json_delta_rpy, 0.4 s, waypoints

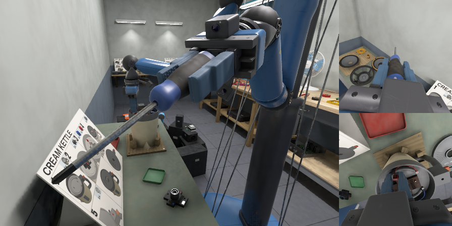R 564 -125 212, 0 0 -100, -8 -100 0, 16. L 444 542 470, 71 64 -31, 67 -74 0, 33. Base. Camera 480 739 507, -10 -93 -35, -99 11 1

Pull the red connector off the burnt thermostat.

{"right": {"position": {"x": 0.2, "y": 0.1, "z": 5.7}, "rotation": {"roll": 0.0, "pitch": 0.1, "yaw": 0.0}, "grip": 0.20}, "left": {"position": {"x": -0.6, "y": 0.6, "z": 0.7}, "rotation": {"roll": 0.2, "pitch": 0.4, "yaw": -0.5}, "grip": 0.00}, "base": {"forward": -0.7, "left": -0.5, "turn_left": 0.0}}
